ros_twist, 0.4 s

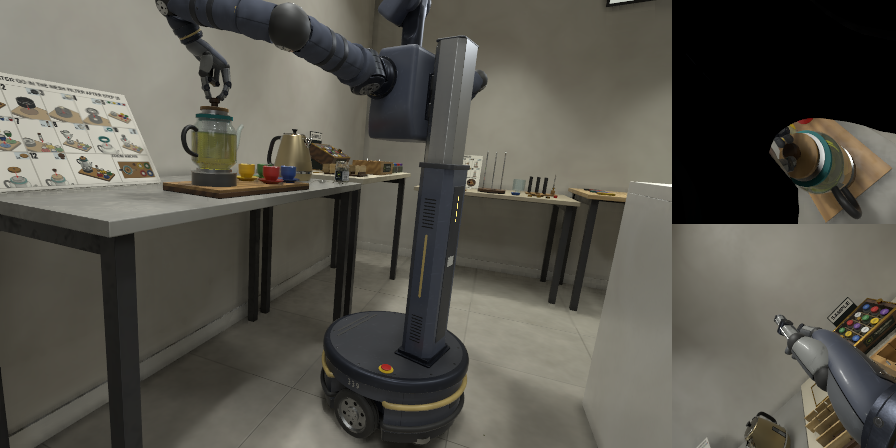R 388 -547 1170, 36 93 8, 90 -37 23, 0, tips 64 96 80, 23 80 105, 5 84 111, -13 79 106, -32 68 91. L 311 565 1062, 1 -1 -100, 2 100 -1, 18, tips 14 -30 125, 24 -62 125, 7 -64 126, -10 -41 62, -22 -39 56. Base. Camera -601 1156 931, 61 -77 -19, -77 -63 7

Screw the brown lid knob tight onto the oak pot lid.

right_twist: {linear: {x: 0.000, y: 0.000, z: 0.000}, angular: {x: 0.00, y: 0.00, z: 0.00}}
right_gripper: {position: 0.000}
right_thumb: {thumb_x: 0.000, thumb_y: 0.000, thumb_z: 0.000}
right_index: {index_x: 0.000, index_y: 0.000, index_z: 0.000}
right_middle: {middle_x: 0.000, middle_y: 0.000, middle_z: 0.000}
right_ring: {ring_x: 0.000, ring_y: 0.000, ring_z: 0.000}
right_little: {little_x: 0.000, little_y: 0.000, little_z: 0.000}
left_twist: {linear: {x: -0.001, y: 0.001, z: 0.000}, angular: {x: -0.01, y: -0.01, z: 1.41}}
left_gripper: {position: 0.048}
left_thumb: {thumb_x: 0.004, thumb_y: 0.045, thumb_z: -0.002}
left_index: {index_x: 0.000, index_y: -0.042, index_z: -0.001}
left_middle: {middle_x: 0.000, middle_y: -0.034, middle_z: 0.000}
left_ring: {ring_x: 0.000, ring_y: 0.000, ring_z: 0.004}
left_little: {little_x: -0.001, little_y: 0.000, little_z: 0.005}
cmd_vel: {linear: {x: 0.000, y: 0.000}, angular: {z: 0.000}}
